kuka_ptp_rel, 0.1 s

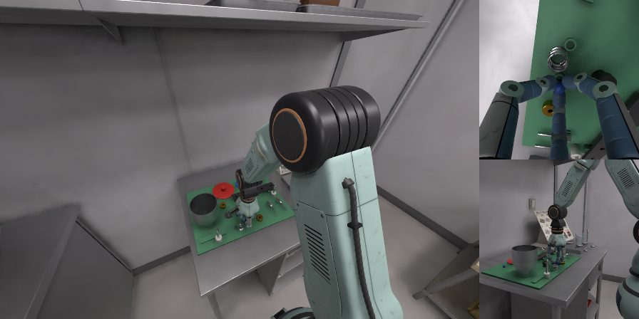R joints 8 18 124 2 31 13, 377 -53 41, 0 0 -100, 93 -38 0, 10, tips 0 -12 145, 11 7 146, -12 7 146. Torso joints 280. Base. Camera 48 167 665, 70 -39 -60, -49 -87 0

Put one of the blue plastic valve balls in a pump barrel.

PTP_REL {A1 0.06, A2 -1.10, A3 -0.32, A4 -0.05, A5 1.43, A6 0.00}
GRIP(0.0)
